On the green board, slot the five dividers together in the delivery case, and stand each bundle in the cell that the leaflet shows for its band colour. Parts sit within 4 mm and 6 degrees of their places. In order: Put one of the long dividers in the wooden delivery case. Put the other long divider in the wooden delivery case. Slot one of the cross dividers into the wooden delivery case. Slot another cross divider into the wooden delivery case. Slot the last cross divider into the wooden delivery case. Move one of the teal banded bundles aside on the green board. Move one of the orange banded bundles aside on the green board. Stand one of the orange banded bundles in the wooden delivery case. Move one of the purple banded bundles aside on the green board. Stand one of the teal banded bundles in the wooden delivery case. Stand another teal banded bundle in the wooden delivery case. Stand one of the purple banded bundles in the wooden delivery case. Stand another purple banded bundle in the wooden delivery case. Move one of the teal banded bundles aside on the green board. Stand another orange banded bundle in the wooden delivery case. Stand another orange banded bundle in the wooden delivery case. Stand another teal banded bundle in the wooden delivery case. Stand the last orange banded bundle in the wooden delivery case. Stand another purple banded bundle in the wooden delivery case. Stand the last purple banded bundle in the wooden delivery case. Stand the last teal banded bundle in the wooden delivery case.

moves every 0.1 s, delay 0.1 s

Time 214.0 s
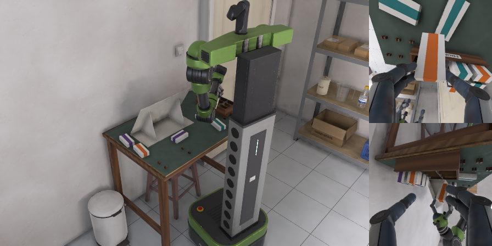C533 R604795827415547474539522411057t500462646i512537647m488537647e621777747 L559788795526594523427503568049t500533645i512467646m488467647e532773697

L536487557526505481500
L531499549523505484500
L524509539520504487500
L514511523514503491500
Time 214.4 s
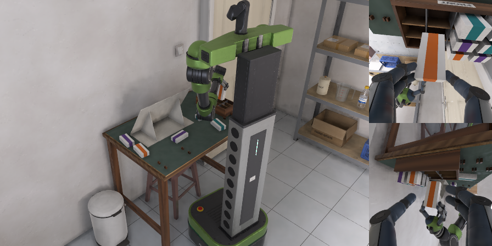C533 R604795827415547474539522411057t500462646i512537647m488537647e621777747 L570786813544578544431498572049t500533645i512467646m488467647e532772699

L506508510
hold
hold
hold
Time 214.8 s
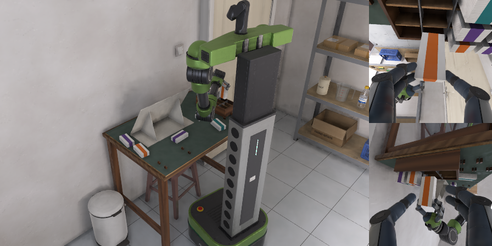C533 R604795826415547474539522411057t500462646i512537647m488537647e621777747 L572787816548573549432497573049t500533645i512467646m488467647e532773697

hold
L500504498503499500500
L500508498506499501500
L501512497506499501500
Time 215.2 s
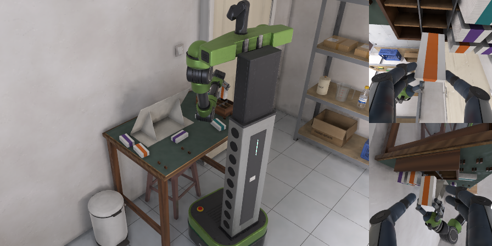C533 R604795827415547474539522411057t500462646i512537647m488537647e621777747 L572789816548572551431495572049t500533645i512467646m488467647e531773696

L501514497
L501518498502500500500
L500522498
L499526499
